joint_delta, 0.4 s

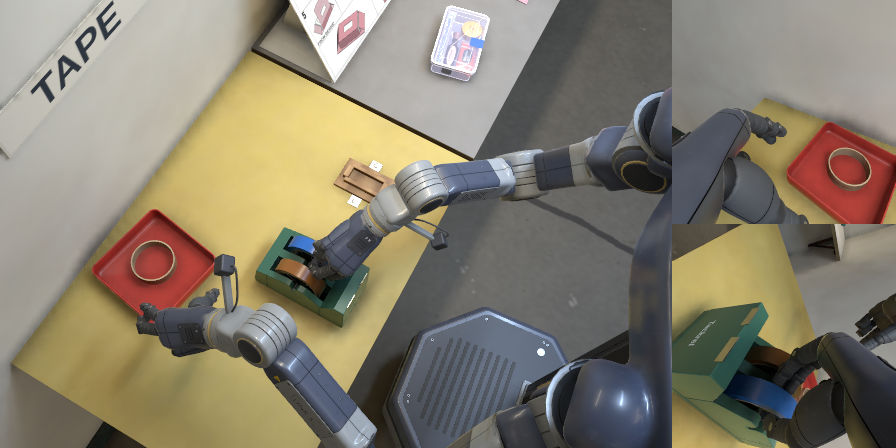R joints 9 31 -49 101 27 -73 -47, 489 50 915, 54 -5 -84, 9 100 0, 27, tips 15 23 124, 23 66 126, 6 65 125, -10 43 56, -22 42 51. L joints 43 53 -58 85 25 -67 76, 663 243 969, 38 -43 -82, -74 -67 0, 96, tips 15 9 124, 24 -103 125, 6 -103 126, -10 -40 66, -21 -39 60. Torso joints 574. Base. Camera 357 449 2042, 11 -38 -92, -91 -41 5

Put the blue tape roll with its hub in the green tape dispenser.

R504497499503500499497503t500502500i500503500m501505500r500499506l501497506 L500500500500500500500499t500500501i500500500m500500500r500500500l500500500 B500500500
